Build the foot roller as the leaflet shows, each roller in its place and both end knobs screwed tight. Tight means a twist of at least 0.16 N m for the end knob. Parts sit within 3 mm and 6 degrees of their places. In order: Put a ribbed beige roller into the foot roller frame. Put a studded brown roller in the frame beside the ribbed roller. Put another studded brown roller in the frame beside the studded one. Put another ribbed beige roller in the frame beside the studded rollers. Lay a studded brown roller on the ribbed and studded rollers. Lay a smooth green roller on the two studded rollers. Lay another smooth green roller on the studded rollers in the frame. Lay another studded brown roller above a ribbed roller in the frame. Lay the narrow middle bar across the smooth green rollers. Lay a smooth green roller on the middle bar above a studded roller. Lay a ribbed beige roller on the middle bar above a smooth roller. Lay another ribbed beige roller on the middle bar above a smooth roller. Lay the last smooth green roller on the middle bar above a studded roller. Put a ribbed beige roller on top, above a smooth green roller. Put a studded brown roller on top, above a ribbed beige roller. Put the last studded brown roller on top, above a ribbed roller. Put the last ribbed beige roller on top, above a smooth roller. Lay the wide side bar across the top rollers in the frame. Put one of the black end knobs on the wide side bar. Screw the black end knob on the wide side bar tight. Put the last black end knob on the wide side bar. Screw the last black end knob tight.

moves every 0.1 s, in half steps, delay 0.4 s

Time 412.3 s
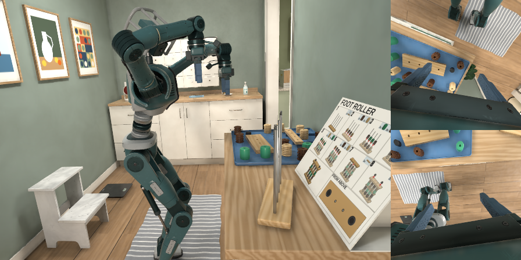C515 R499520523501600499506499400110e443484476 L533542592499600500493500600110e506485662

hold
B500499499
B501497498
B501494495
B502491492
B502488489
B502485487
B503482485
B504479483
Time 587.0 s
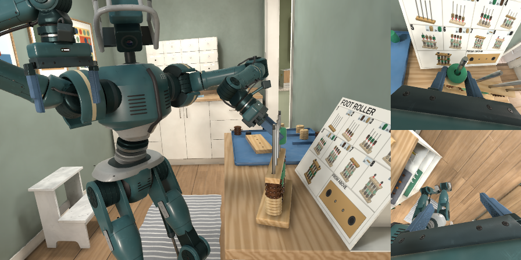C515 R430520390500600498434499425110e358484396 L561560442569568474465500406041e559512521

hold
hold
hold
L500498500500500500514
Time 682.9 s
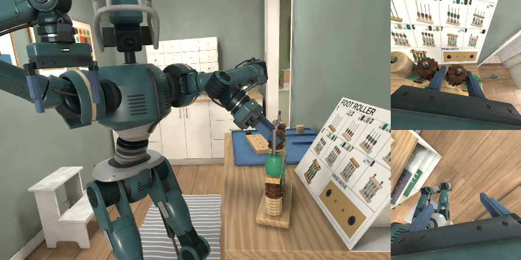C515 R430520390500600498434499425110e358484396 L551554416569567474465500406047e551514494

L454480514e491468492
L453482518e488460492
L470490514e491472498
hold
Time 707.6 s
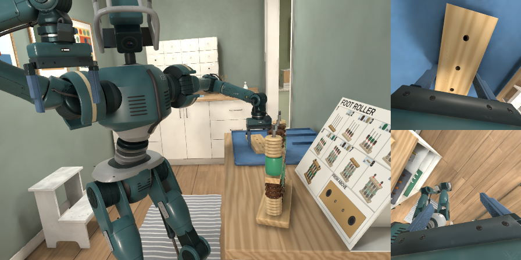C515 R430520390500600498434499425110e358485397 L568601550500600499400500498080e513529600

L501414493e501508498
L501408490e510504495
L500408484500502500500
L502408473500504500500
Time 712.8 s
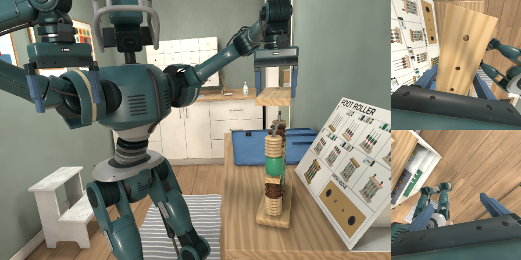C515 R430520390500600498434499425110e358484396 L552529426500600500406500534080e544487499

L501516498
L500510500
hold
L500500500
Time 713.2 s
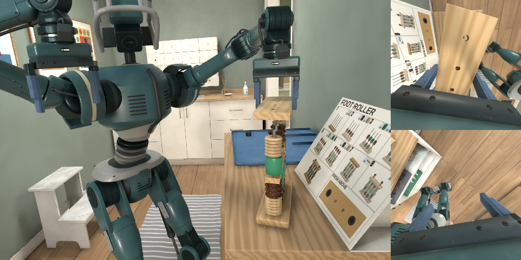C515 R430520390500600498434499425110e358484396 L550535420500600500406500535080e544490494

hold
L500498500
hold
hold
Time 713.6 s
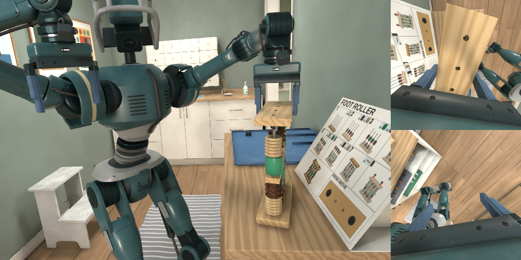C515 R430520390500600498434499425110e358484396 L550538419500600500406500535080e544491494

L501500498
hold
L500502500
L500504500
L502506501
L500506500
L499506502
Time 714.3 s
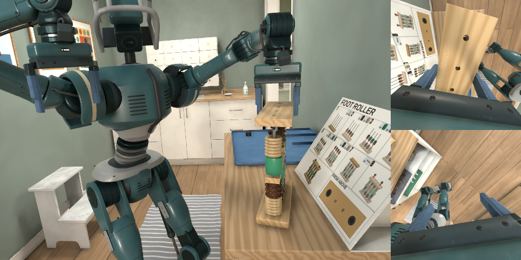C515 R430520390500600498434499425110e358484396 L551538419500600500406500535080e544491494

L497506500
L497506500
L500506500
L503506500
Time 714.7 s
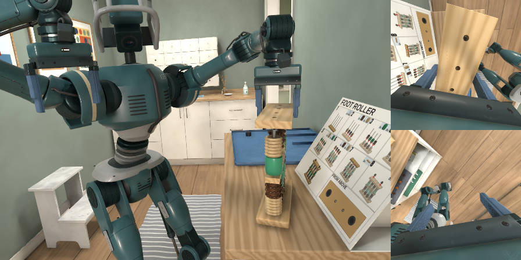C515 R430520390500600498434499425110e358484396 L551540419500600500406500535080e545492494

L501506498
L500508500
L497510500
L497512500
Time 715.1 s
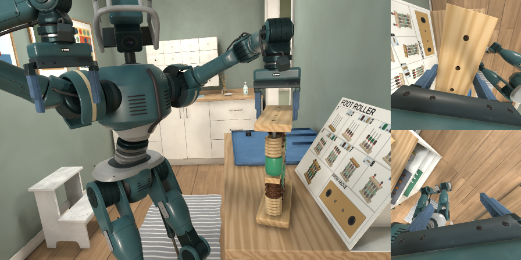C515 R430520390500600498434499425110e358484396 L550541419500600500406500535080e545493494

L500498500
L499498502
hold
hold
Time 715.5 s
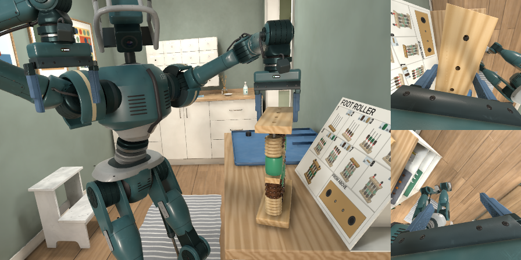C515 R430520390500600498434499425110e358484396 L550542419500600499406501535080e545493494

hold
hold
hold
hold
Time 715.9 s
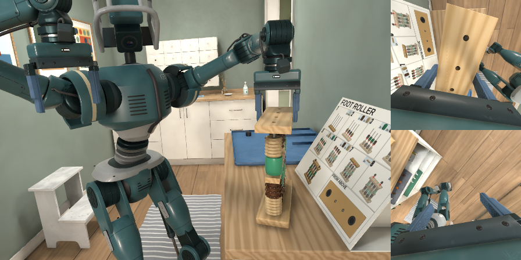C515 R430520390500600498434499425110e358484396 L550542419500600500406500535080e545493494

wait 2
L500500500
hold
L500502500
L501504498
L500506500
L500506500
L500506500
L500508500
L500508500
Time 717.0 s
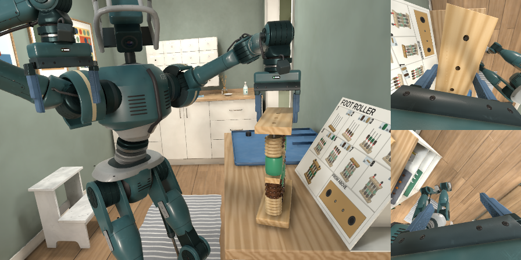C515 R430520390500600498434499425110e358484396 L551543419500600500406500535080e545493494

L498508499
L497508500
L499508502
L500506500
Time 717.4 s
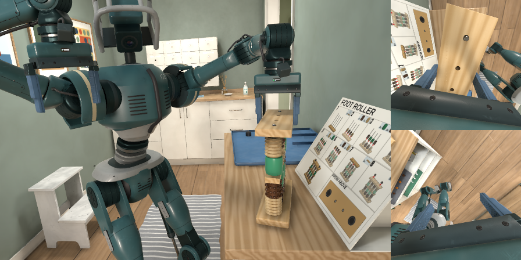C515 R430520390500600498434499425110e358484396 L551545419500600500406500535080e546494494

L501504498
L501506498
L501508498
L501500498
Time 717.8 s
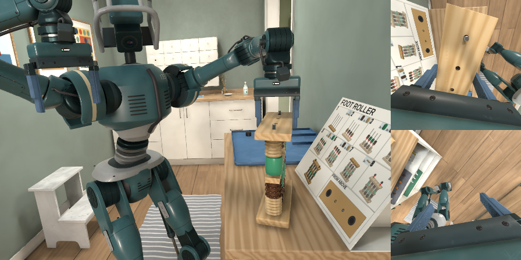C515 R430520390500600498434499425110e358484396 L550546419500600500406500535080e546495495

hold
hold
L500500500
hold
hold
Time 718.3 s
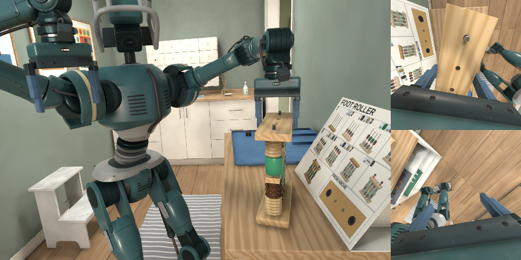C515 R430520390500600498434499425110e358484396 L551546419500600500406500535080e546495494

L500500500500500500514
L500500500500500500513
hold
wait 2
L500494500
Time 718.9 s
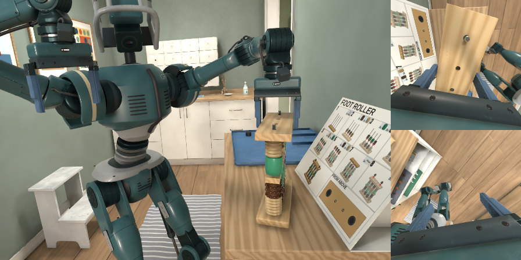C515 R430520390500600498434499425110e358484396 L551547419500600500406500535092e546495494

L500486500
L500474500
L500466503
L500462503
L500462500
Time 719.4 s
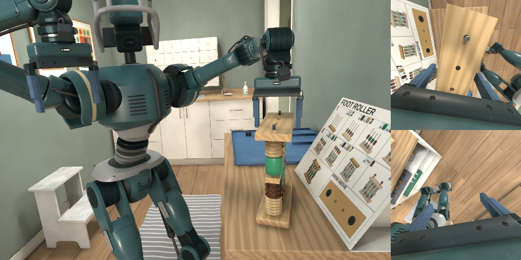C515 R430520390500600498434499425110e358484396 L551546419500600500406500535093e546495494

L498472499
L498488499
L500498500
hold
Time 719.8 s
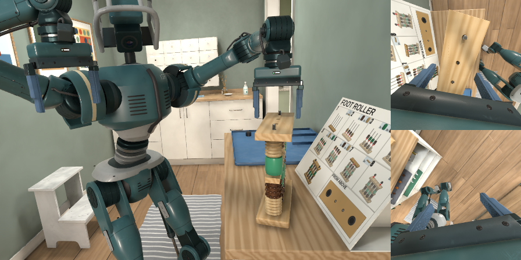C515 R430520390500600498434499425110e358484396 L551539419500600500406500535093e545492494

hold
L504496514500494500500
L511488530500488500500
L520482557500480500500
L526478580500474500500
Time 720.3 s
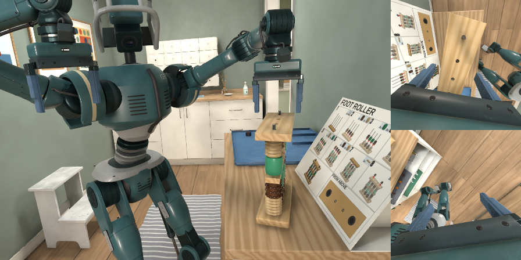C515 R430520390500600498434499425110e358484396 L551536419500600500406500535093e544491494

L532480593500472500500
L535484595500472500500
L532494595500472500500e516496592
L528504597500472500500e512502594
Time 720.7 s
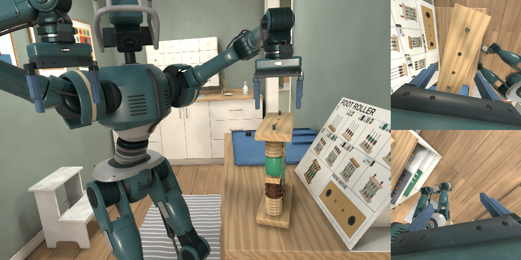C515 R430520390500600498434499425110e358484396 L553533427500600500403500525093e548489505

L523512596502474501500e509510592
L523516596502474501496e504518590
L523518593502474501500e501520588
L523520593500474500496
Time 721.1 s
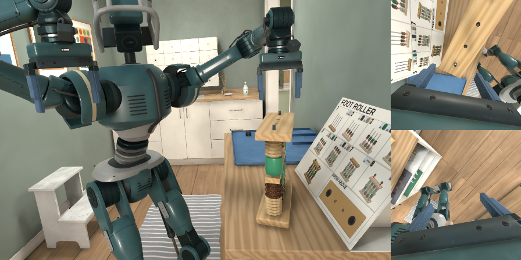C515 R430520390500600499434499425110e358484396 L560531445500600499400501507093e551488520

L520524593500474500500
L517530594502474501496
L517530594502476501500
L517530594500476500496
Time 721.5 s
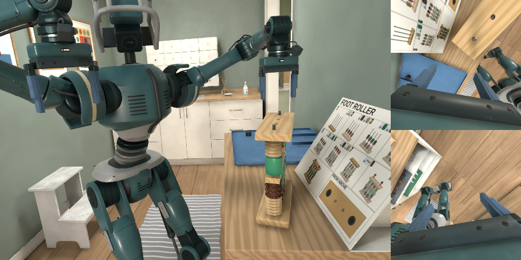C515 R430520390500600498434499425110e358484396 L565534465500600499401500488089e552491539

L515532594500476500500
L510532596502476501496
L508532596503476500500
L504536598501476498496
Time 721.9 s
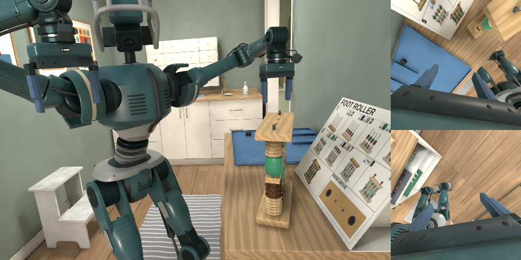C515 R430520390500600499434499425110e358484396 L570540487500600499405500468077e550502561

L501536595500476500500
L500536592502478501497
L502538591502478501500
L503540592500478500496e447568544
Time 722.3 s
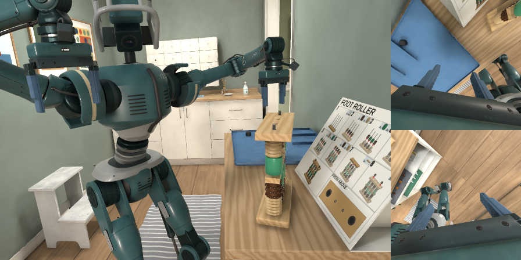C515 R430520390500600499434499425110e358484396 L572547507501600499413500451069e542514577

L503540595500478500500e442564540
L499540594500480500496e438548539
L493536594503480500500e432526539
L486534596503478500496e427514540
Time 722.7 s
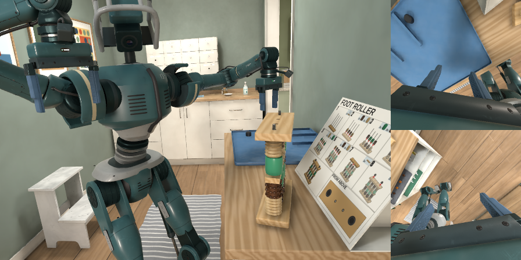C515 R430520390500600498434499425110e358484396 L572555527500600499422499438062e532528588

L485530595500478500500e424498537
L484532596500480500496e423486535
L485532592500480500500e428472528
L485532592502480501496e428462526
